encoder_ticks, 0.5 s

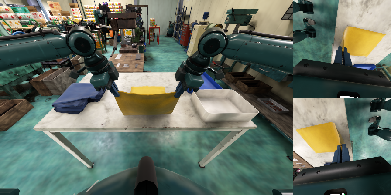R joints 108 46 -92 111 102 -81 -25, 444 -131 244, 17 20 -96, -99 0 -17, 4. L joints 110 45 -94 110 103 -80 -26, 447 127 246, 17 -21 -96, 98 0 18, 4. Torso joints 362. Base. Head 0 40. Camera 114 0 499, 77 0 -64, 0 -100 0
3282,2569,999,3309,3208,1128,1762,4,3299,2560,980,3302,3217,1141,1757,4,362,0,0,2048,2047,2503

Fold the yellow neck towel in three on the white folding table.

3201,2491,977,3108,3233,1119,1633,3,3215,2475,962,3102,3245,1128,1643,6,363,0,0,2048,2049,2503
